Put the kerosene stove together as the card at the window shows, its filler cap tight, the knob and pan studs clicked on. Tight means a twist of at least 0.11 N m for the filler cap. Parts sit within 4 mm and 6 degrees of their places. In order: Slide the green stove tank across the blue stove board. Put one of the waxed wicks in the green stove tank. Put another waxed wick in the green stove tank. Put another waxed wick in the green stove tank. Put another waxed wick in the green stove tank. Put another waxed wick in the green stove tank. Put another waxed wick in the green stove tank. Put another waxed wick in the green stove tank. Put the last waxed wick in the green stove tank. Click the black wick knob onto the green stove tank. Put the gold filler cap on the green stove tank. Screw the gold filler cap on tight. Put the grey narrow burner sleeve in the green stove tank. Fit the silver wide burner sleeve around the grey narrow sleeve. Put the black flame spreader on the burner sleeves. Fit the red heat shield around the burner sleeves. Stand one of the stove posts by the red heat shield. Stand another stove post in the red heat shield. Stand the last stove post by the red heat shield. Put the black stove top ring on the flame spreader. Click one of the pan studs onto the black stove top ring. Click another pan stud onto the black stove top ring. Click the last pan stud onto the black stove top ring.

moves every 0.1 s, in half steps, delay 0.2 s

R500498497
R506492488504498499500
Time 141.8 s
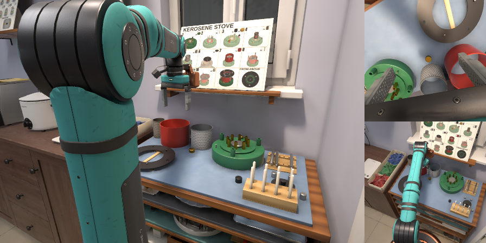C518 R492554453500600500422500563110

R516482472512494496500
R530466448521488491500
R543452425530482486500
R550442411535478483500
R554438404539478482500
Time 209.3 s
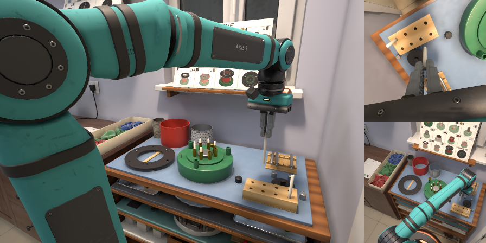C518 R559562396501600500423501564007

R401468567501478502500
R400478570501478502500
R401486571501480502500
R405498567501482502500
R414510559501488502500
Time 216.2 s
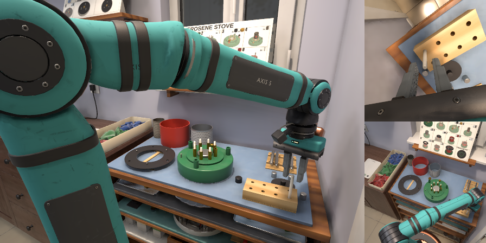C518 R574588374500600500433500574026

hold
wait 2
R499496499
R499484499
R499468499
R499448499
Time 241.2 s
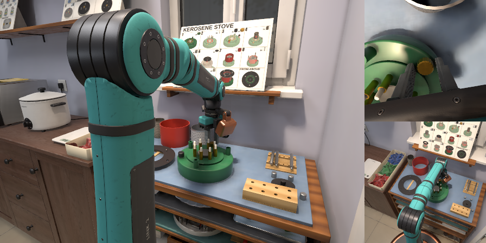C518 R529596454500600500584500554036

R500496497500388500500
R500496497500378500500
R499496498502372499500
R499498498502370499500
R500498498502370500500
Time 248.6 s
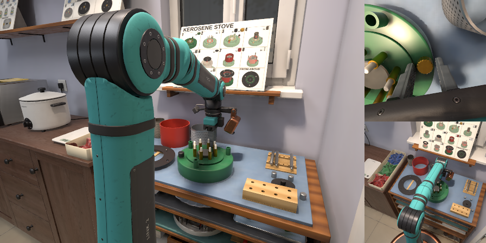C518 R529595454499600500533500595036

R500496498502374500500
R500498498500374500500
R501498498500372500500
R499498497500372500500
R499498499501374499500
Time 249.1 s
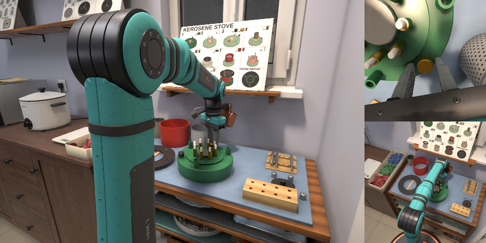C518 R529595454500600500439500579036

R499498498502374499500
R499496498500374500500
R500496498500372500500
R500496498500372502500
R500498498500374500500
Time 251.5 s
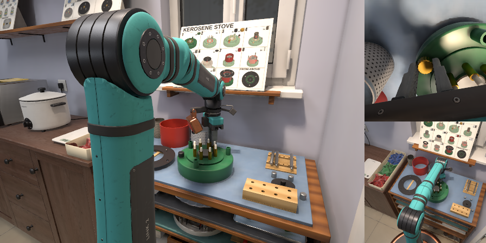C518 R529595454500600500526500404026

R498498498500588500500
R498498498500610502500
R500498498500620502500
R499498498501626502500
R499498498500626500500
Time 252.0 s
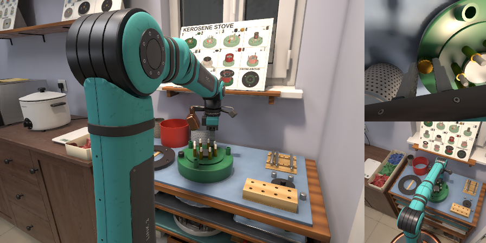C518 R529595454500600500474500403026

R499498498500626500500
R500498500500626500500
R500498500500628500500
R500498500500628500500
R500498500500628500500
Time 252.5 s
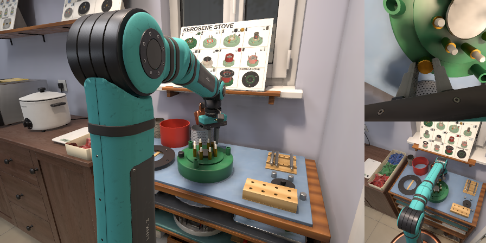C518 R529595453500600500409500458026

R500498500502626500500
R500498500502626499500
R500498500502626499500
R502498499500628500500
R501498498500628500500
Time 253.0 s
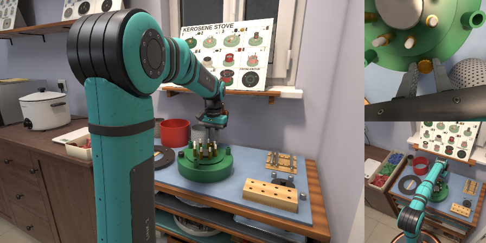C518 R529595453499600500421500561026

R501498498500628500500
R503498499501626498500
R502498498500622498500
R502498498500618500500
R499498498498604501500
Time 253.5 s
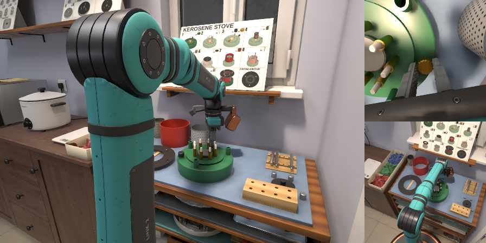C518 R529595454499600500508500600026

R499498498498588501500
R500498500500564500500
R500498500500546500500
R500498500500526500500
hold
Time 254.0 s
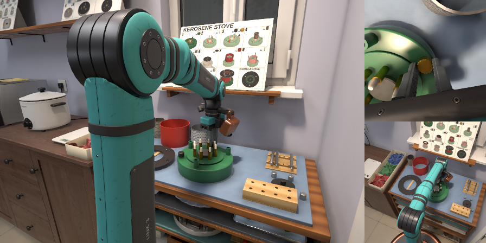C518 R529595453500600500574500567026

hold
hold
R501498498501500498514
R501498498501500498510
hold
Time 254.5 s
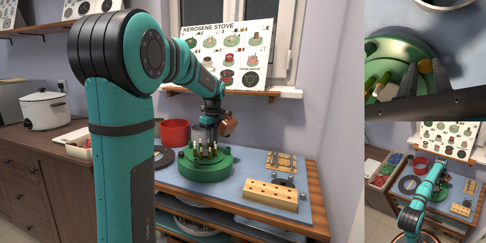C518 R529595454500600500582501558026

R498494499
R498484499
R496472499500496500500
R480456501500484500500
R458442504498468499500
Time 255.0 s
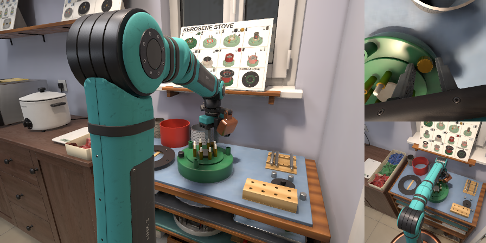C518 R529594454500600500582500558036

R430432510497446498500
R410426513494430498500
R400430515493420499500
R400432515493416498482
R402438515492414498500
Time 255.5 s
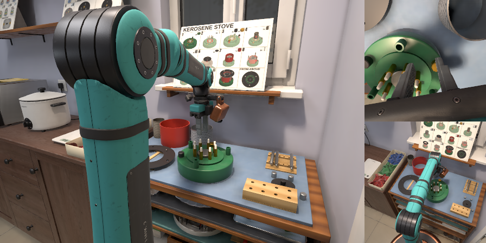C518 R516581456502600498557501582036

R406440514493414499500
R409444515491414498500
R413446514490416499500
R416448516490416500500
R417450517488416500500
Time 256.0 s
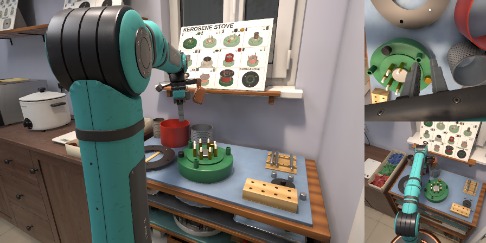C518 R495568460507600494493506600018

R418452521487414501500
R421454523487416501500
R422456526487416502500
R424456529488416503500
R423458533486416503500
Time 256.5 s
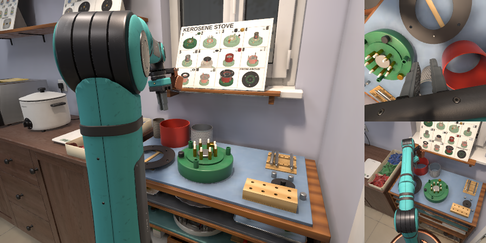C518 R477557465513599491434515573018

R426460537484416502500
R425462543483418502500
R429466550484418502500
R434474560482418502500
R440480570482418502500
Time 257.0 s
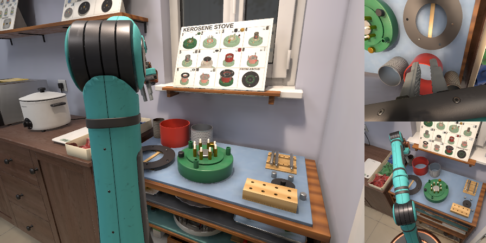C518 R459548474518598489403520515018

R448490580480418501500
R461500588482418501500
R479516598481418500500
R497528603479420501500
R514546603478420500500
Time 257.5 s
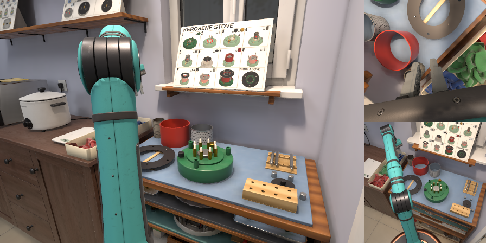C518 R447546491525596489414517451018

R525562596477422502500
R533582578479428500500
R539598560480436499500
R539606536488458499500
R540604518496478500500
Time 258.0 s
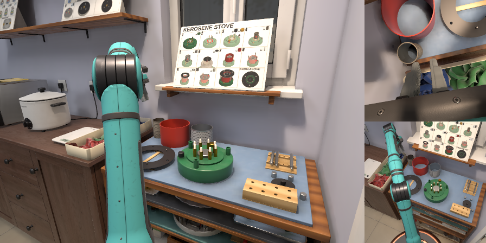C518 R450557512530595489453505412018

R533588504500494500500
R524568497
R513540496
hold
hold
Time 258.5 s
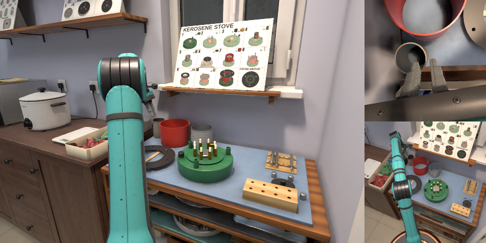C518 R458579517533594490471500404018

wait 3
R501496497
hold
hold
R508516493
R516536491
R520548490
R518544490
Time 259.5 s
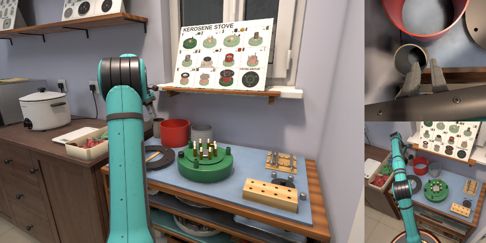C518 R459582516533594490471500404018

R510528493
R505512494500500500482
hold
hold
hold
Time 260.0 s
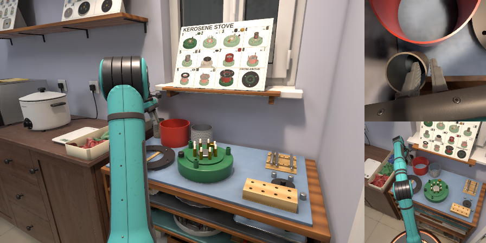C518 R463591515533594490470500404010

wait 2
R499494498
R499490498
R498482494
R486466481
R468446466
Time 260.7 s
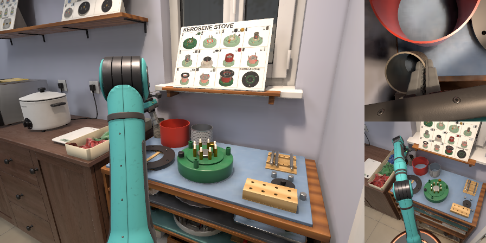C518 R463591515533594490470500404004

R452424448502506499500
R448410434500510500500
R458406419500516500500
R473408408500518500500
R498416396500520500500
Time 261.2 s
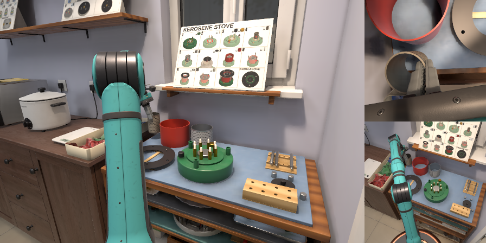C518 R456579507533594489468500405004

R518424389500520500500
R540438387498522501500
R554448386498524501500
R567460389498524501500
R577470392500524500500
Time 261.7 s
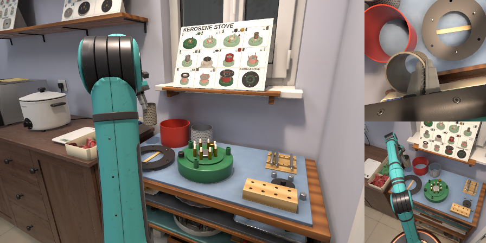C518 R455561485531594485454500411004

R583478395500524500500
R588484398500526500500
R593488403500524500500
R596494405500524500500
R600498407499522498500
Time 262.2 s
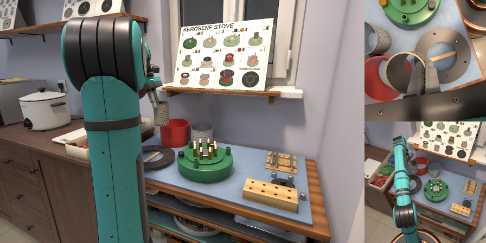C518 R472555461526594479438500421004

R600500408499522499500
R601502412500520497500
R601506414501520499500
R599510419501518499500
R593516426500514500500
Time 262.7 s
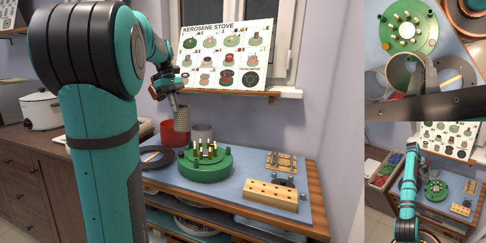C518 R492555443522594475426499432004

R571524449498510499500
R547528470
R524522490
hold
hold
